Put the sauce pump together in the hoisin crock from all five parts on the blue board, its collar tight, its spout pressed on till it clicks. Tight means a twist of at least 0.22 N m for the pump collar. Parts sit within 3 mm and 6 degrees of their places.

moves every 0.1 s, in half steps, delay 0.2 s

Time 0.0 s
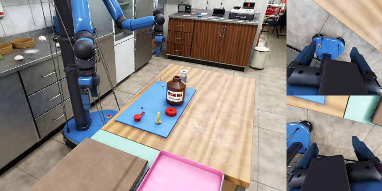C530 R445616436500600500493500400094e425569512 L528616600500600500494500400094e461569642

hold
B502496496
B507486486
R500502497 B514473474
B519461464
B522453457
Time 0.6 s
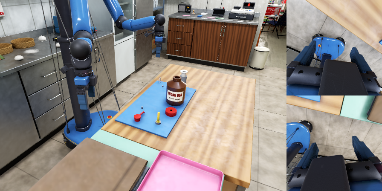C530 R441615432500600499490499400094e424569509 L529616594500600499491499400094e462569638

B524450453
B523451453
B521456458
B516465466
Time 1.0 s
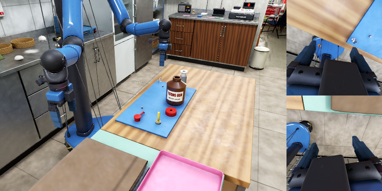C530 R424617403500600501477500403094e418569486 L533617552500600500477500403094e472569609

B511477477
B505490490
hold
hold
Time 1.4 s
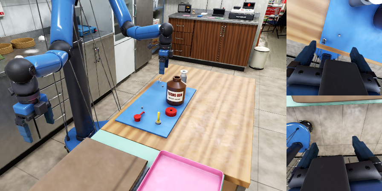C530 R410617387500600501468501405094e410569468 L532616525500600501468501405094e477569584

L523492491495506493466 B500500500
L546486468491512486500
L562474451490518481500
L572464445488522476500
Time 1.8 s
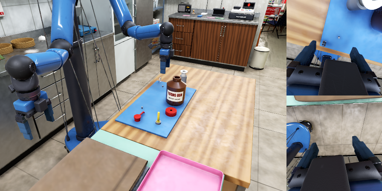C530 R410615390500600500468500405094e410569468 L535615525503600497465499406094e478569583

L577456448487522473500
L574454458486520475500
L561460466489516478500
L543470473493512483500
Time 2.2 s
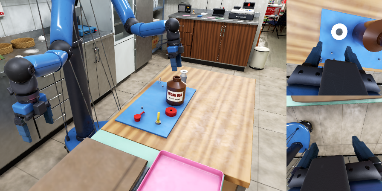C530 R410617388500600501468500405094e410569467 L551607512520597487451499413060e484563578

L522484484497508489500
L505496494
hold
hold
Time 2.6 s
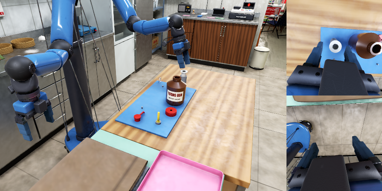C530 R410616388500600500468500405094e410569467 L559602508528594481444500417060e487560576

L496516498
L496530495
L496536495
L499534497
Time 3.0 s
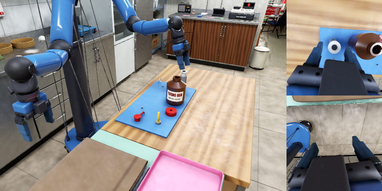C530 R410616388500600500468500405094e410569467 L559605507528594481444500417060e487560575

L500520500
hold
hold
L499500502500498500468
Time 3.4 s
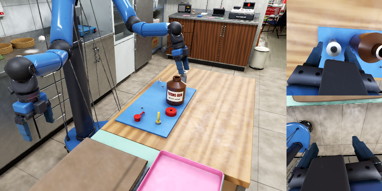C530 R410616388500600500468500405094e410569467 L559610507528594481444500417060e486560575

hold
hold
hold
hold
hold
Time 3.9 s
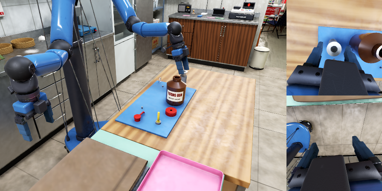C530 R410616388500600500468500405094e410569467 L558610507529594481444500417053e486560575

hold
hold
L500476500
L500452500
L500428500
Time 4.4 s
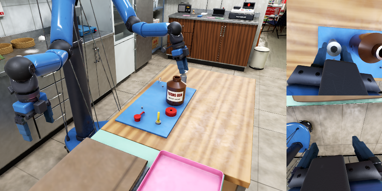C530 R410616388500600500468500405094e410569467 L558610507529594481444500417039e486560575

L500412500499502502500
L499404497
L495406493
L484416471
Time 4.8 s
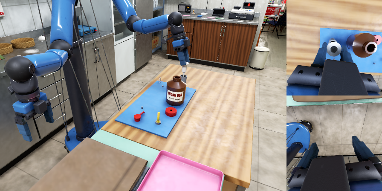C530 R410616388500600500468500405094e410569467 L559595507528594480444500417039e488558574

L474426450
L467436438
L463448429
L459472424
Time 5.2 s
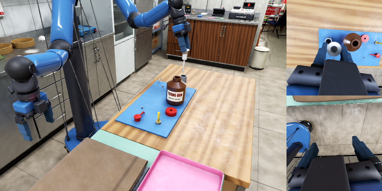C530 R410616389500600500468500405094e410569467 L555577501528594480444499417039e490552568

L460494425
L470508441498502499500
L478512459
L488508480
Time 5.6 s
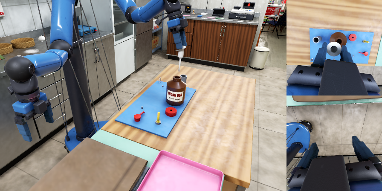C530 R410616388500600500468500405094e410569467 L546570483528594481444500417039e487542556

L497502496500500500500
hold
hold
L502522501
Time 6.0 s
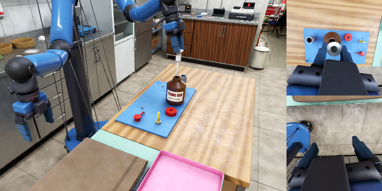C530 R410616388500600500468500405094e410569467 L544572479528594480443500418039e486541554

L504546500
L504564500
L502574501
L499572502
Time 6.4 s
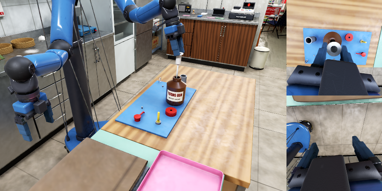C530 R410616388500600500468500405094e410569467 L544579479528594480443500418039e485543556

L500562500
L500556500
L497552501
L497546501
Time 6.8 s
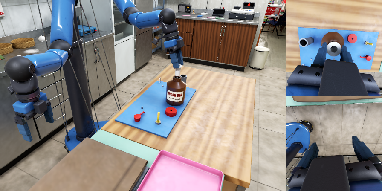C530 R410616388500600500468500405094e410569467 L545594479528594480443500418039e485545557

L500538500
L500522500
hold
hold
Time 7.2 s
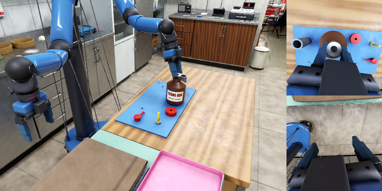C530 R410616388500600500468500405094e410569467 L544603479528594480443500418039e484546557

hold
hold
L500498500500500500514
hold
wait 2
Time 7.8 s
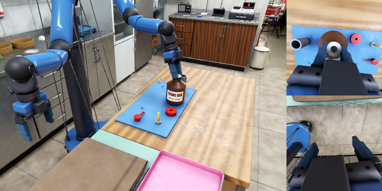C530 R410616388500600500468500405094e410569467 L544604479528594480443500418039e484546557

hold
hold
R503500504500500500460 L501498503
R516502522501498498460 L505486512
R532504542501496498460 L513474527500498500500
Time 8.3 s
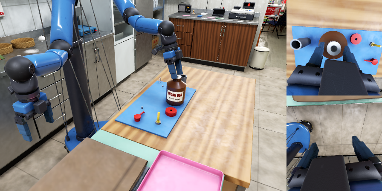C530 R410616388500600500468500405094e410569467 L544604479528594480443500418053e484546557

R549504562499494497500 L529476553
R561504577500492496460 L540488579500496500508
R565506586502492496460 L545496591
R566508584502492496471 L547498592500496500500
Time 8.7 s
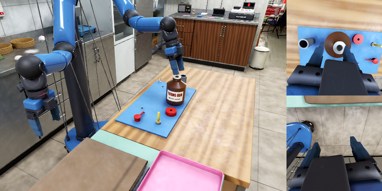C530 R418617399502600500472501404068e413575479 L549600487528594481444500417053e485553565

R567508583501492494500 L546500589500496500500
R566510582501492494500 L544500589502496501500
R565510584503492495500 L543502590502494501500
R566508584503492495500 L546502589
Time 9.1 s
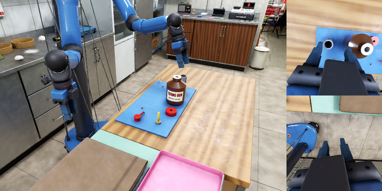C530 R431619416504600501477502403032e415579491 L558599505529594481446499416061e487558574

R567508583500492496500 L546502589500496500500
R567508583500492496500 L545502591501496498500
R566508584501492494500 L544504589501496498500
R567510583501492494500 L540504582500496500500
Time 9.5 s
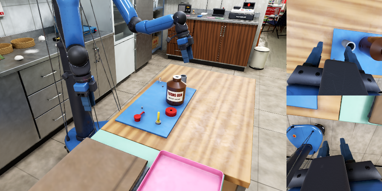C530 R446621434507600501483502401032e414582506 L568600525529594482449499414061e489563584

R566510582501490494500 L533502567500496500500
R567510583501490494500 L523500546
R567510583501492494500 L511500522
R566510582500492496500 L503500506
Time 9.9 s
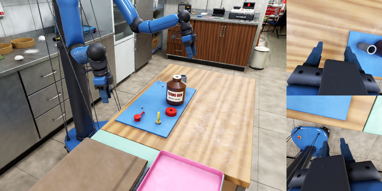C530 R461623453511599502490503401032e411583516 L577601543530594483452499412061e492565592

R566508582500492496500
R568508581501492494500
R569508584501492494500
R569508584501492494500
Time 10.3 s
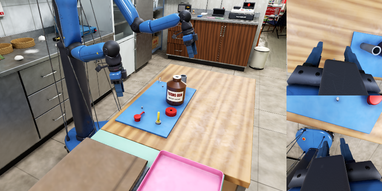C530 R475625472513599502497503400032e407583519 L578601546530594483452500412061e492565593

R569508584501492494500
R569506584501492494500
R569504584501492494500
R569504584501492494500
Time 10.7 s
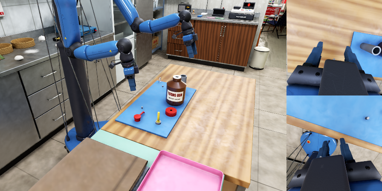C530 R490627490517599503503502400032e407583518 L578601546530594483452500412061e492565593

R569504584500492496500
R570504582500492496500
R569502584501492494500
R569502584501492494500
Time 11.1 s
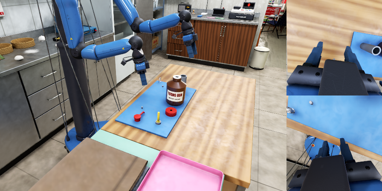C530 R505628509520598503509501400032e415583516 L578601546530594483452500412061e492565593

R568502581500492496500
R565502579500492496500
R554502565500494496500
R539500545500494496500
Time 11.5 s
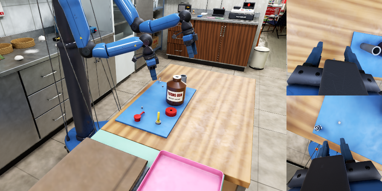C530 R520629527523597504515501401032e427582518 L578601546530594483452500412061e492565593

R522498523
hold
R500498500
hold
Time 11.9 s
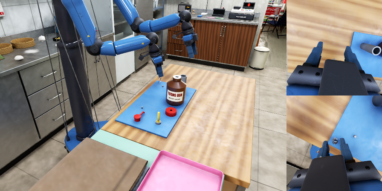C530 R528629538525597505519500402032e435580521 L578601546530594483452500412061e492565593

R500502500
R500514500
R501526498
R501528498
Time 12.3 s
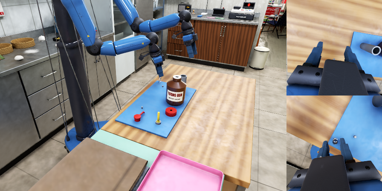C530 R528629538526597505519500402032e435580521 L578601546530594483452500412061e492565593

R500524500
R500512500
R500504500
hold
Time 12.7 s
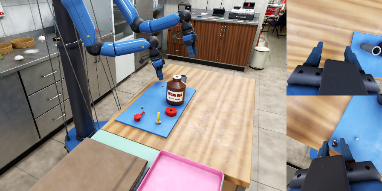C530 R529635538525597505519500402032e435580521 L578601546530594483452500412061e492565593

R500498500500500500474
R500498500
R500500500
hold
hold
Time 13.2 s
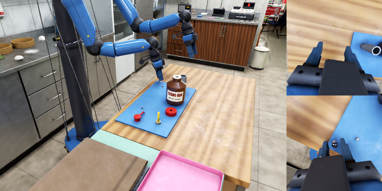C530 R529635538525597505519500402032e435580521 L578601546530594483452500412061e492565593

hold
hold
hold
R500478491500504500500
R503454481500510500500
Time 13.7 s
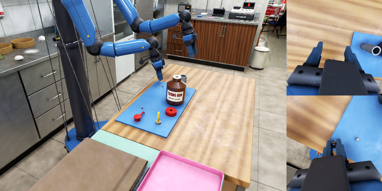C530 R529635538525597505519500402013e435580521 L578601546530594483452500412061e492565593

R510438464500518500500
R514426447500526500500
R516422439500532500500
R518424435499532502500
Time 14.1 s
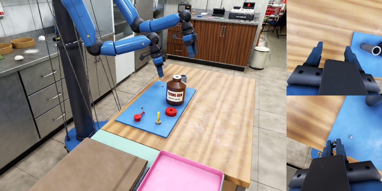C530 R530627533526596503512500401013e436579520 L578601546530594483452500412061e492565593

R517428432499532502500
R519430429500532500500
R521436425500530500500
R521442421497530501500
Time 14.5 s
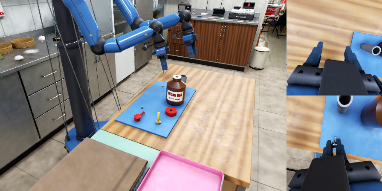C530 R534610519526597497487500401013e442577518 L578601546530594483452500412061e492565593

R522452415497532501500
R524466411500532500500
R524484407500530500500
R523498408498530499500
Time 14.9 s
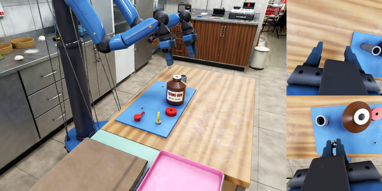C530 R538597501524597490464500407013e452573513 L578601546530594483452500412061e492565593

R520504427498524499500
R513508450500516500500
R506506476 L499498502
R501500494499502497500
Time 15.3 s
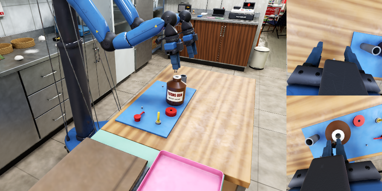C530 R544596482521597486445500417013e459568506 L578601546530594483452500412061e492565593

R499498502
R499498502500500500500
R499500502
R500508500
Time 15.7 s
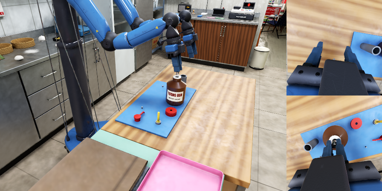C530 R544596478522596485441500419013e459568505 L578601546530594483452500412061e492565593

R502518501
R499520502
R499520502
R500520500
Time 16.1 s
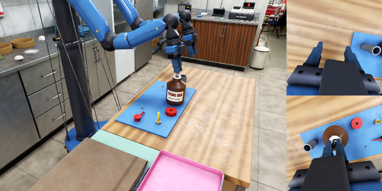C530 R545598479521597485441500419013e459568505 L578601546530594483452500412061e492565593

R499518502
R497510501
hold
hold
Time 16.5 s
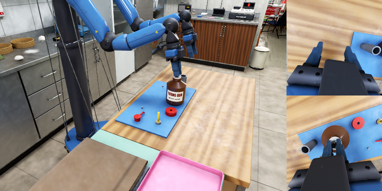C530 R545603479521597485441500419013e458569505 L578601546530594483452500412061e492565593

hold
hold
R500498500500500500514
hold
R500500500
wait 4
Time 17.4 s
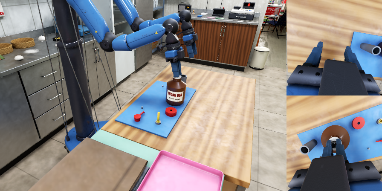C530 R544603479521597485441500419013e457569505 L578601546530594483452500412061e492565593

hold
hold
hold
R497498496
R490488481
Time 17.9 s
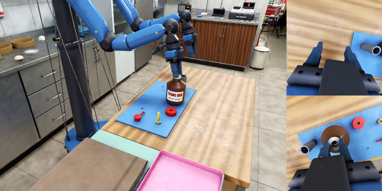C530 R544603479521597485442500419027e457569505 L578601546530594483452500412061e492565593

R478478459498502499500
R464480431496504498500
R453490410497506496500
R449508403497506496500
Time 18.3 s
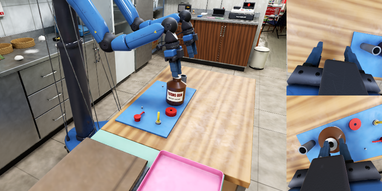C530 R541600472522596484441500419027e455570502 L578601546530594483452500412061e492565593

R450526406497506496500
R453542412497506496500
R455554418496504498500
R459560422495504497500
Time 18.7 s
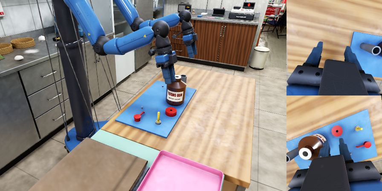C530 R531602454523595482438500422027e450572497 L578601546530594483452500412061e492565593

R463564429496506495500
R470556446
R479540462498504499500
R488520480
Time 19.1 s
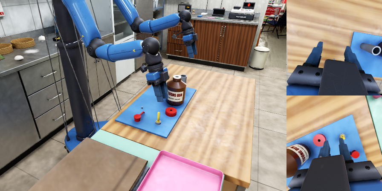C530 R522616436525594479435500424027e443574494 L578601546530594483452500412061e492565593

R497506494498500499500
hold
hold
R500516504
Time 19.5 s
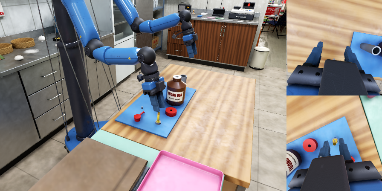C530 R519621431526594477434500425027e441574492 L578601546530594483452500412061e492565593

R499534506
R498538504
R499532502
R499518502
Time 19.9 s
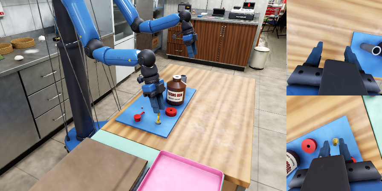C530 R519625431525594477434500425027e441574493 L578601546530594483452500412061e492565593

R499506502
hold
R500498500500500500473
hold
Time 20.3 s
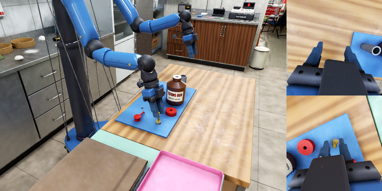C530 R519630432525594477434500425027e441575493 L578601546530594483452500412061e492565593

R500500500
hold
hold
hold
